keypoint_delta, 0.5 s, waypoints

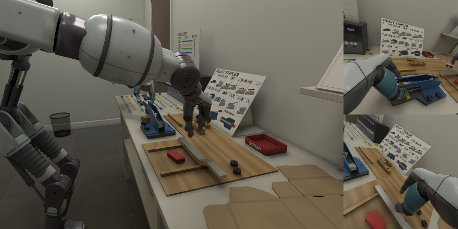R 84 274 707, -3 99 10, 69 -5 73, 19, tips 21 30 153, 23 86 155, 9 54 93. L -137 282 1132, 21 71 -67, -95 0 -30, 17, tips 21 -32 153, 23 -84 154, 9 -55 93. Camera 385, 0 30 96, 100 0 0

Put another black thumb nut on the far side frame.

R589523435480493532488497508t500500500i500500500m500500500 L500500500496499499504499502t500500500i500500500m500500500
